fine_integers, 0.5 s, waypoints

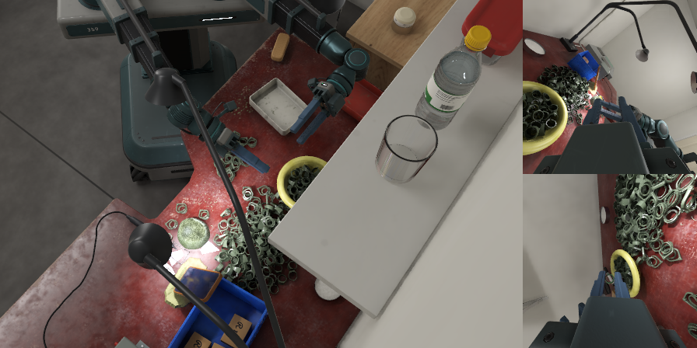R 678 212 131, 52 74 -43, -40 -24 -89, 16. L 633 304 205, 69 -72 -12, -28 -41 87, 32. Camera 1284 80 1399, -42 9 -90, 14 99 3
67781,21233,13088,-18658,7905,-2701,1638,63278,30411,20509,17680,2215,9425,3197

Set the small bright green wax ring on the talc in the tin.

66434,21743,13593,-17749,9299,1645,1470,62320,29695,20705,17676,2072,9696,3197
